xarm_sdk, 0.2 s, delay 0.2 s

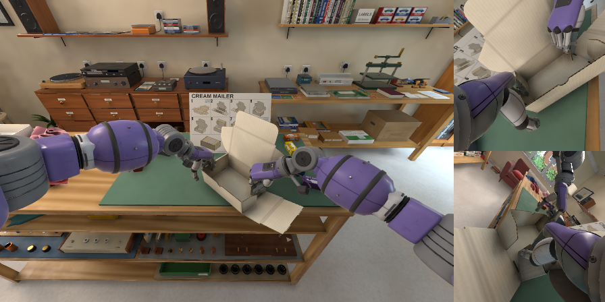R 561 -108 885, 21 5 -98, 25 96 11, 0, tips 29 51 120, 17 53 124, 6 45 62, -10 44 56. L 610 87 908, 1 6 -100, -71 70 3, 36, tips 15 -15 124, 15 -89 125, 7 -43 75, -10 -40 66. Base. Head 0 38. Camera 152 0 1372, 79 0 -61, 0 -100 0
right.set_servo_cartesian([561.4, -108.4, 885.2, 173.9, 10.7, 164.2])
right.set_gripper_position(0)
right.move_thumb(28.8, 51.5, 120.5)
right.move_index(16.6, 52.9, 124.0)
right.move_middle(6.5, 44.9, 62.2)
right.move_ring(-10.1, 43.6, 56.1)
left.set_servo_cartesian([610.2, 86.9, 907.8, 178.2, 2.8, -134.7])
left.set_gripper_position(316)
left.move_thumb(15.4, -15.2, 124.1)
left.move_index(15.4, -88.5, 125.4)
left.move_middle(6.6, -43.3, 74.8)
left.move_ring(-9.9, -40.0, 66.2)
base.move(0.0, 0.0, 0.0)
head.move(0.1, 38.0)

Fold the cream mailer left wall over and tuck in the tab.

right.set_servo_cartesian([560.8, -108.3, 877.1, 173.9, 10.4, 164.5])
right.move_thumb(17.7, 78.5, 103.5)
right.move_index(25.6, 13.0, 96.0)
right.move_ring(-10.1, 43.6, 56.0)
left.set_servo_cartesian([612.8, 87.6, 902.2, 177.8, 0.8, -134.6])
left.set_gripper_position(317)
left.move_thumb(15.4, -15.9, 124.2)
left.move_index(13.5, -88.8, 125.2)
left.move_middle(6.6, -43.3, 74.7)
left.move_ring(-9.9, -40.0, 66.3)
base.move(-0.1, -0.2, 0.0)
head.move(-0.1, 38.0)
